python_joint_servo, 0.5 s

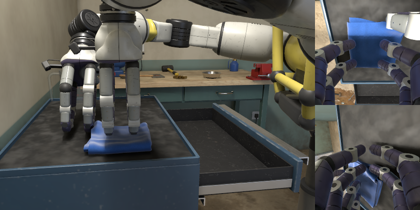R joints 97 5 -92 65 127 -63 124, 740 242 1007, -16 63 -76, 28 -71 -65, 7, tips 29 -16 235, 29 17 235, -29 17 235, -29 -17 234. L joints 112 44 -96 110 -72 94 -8, 606 276 1029, 0 1 -100, 29 -96 -1, 60, tips 30 43 235, 29 -43 235, -29 -42 235, -29 42 235. Torso joints 565. Camera 404 945 1242, 16 -96 -24, -99 -16 0
right.servo_j([1.692, 0.084, -1.602, 1.134, 2.219, -1.108, 2.156])
right.gripper.move(0.007)
right.move_thumb(0.029, -0.016, 0.235)
right.move_index(0.029, 0.017, 0.235)
right.move_middle(-0.029, 0.017, 0.235)
right.move_ring(-0.029, -0.017, 0.234)
left.servo_j([1.952, 0.776, -1.668, 1.928, -1.258, 1.646, -0.132])
left.gripper.move(0.060)
left.move_thumb(0.030, 0.043, 0.235)
left.move_index(0.029, -0.043, 0.235)
left.move_middle(-0.029, -0.042, 0.235)
left.move_ring(-0.029, 0.042, 0.235)
torso.move(0.565)

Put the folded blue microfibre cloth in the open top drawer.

right.servo_j([1.682, 0.089, -1.595, 1.134, 2.221, -1.101, 2.148])
right.gripper.move(0.008)
right.move_index(0.029, 0.017, 0.234)
right.move_ring(-0.029, -0.016, 0.234)
left.servo_j([1.932, 0.783, -1.697, 1.950, -1.291, 1.606, -0.126])
left.move_ring(-0.029, 0.043, 0.235)
torso.move(0.566)
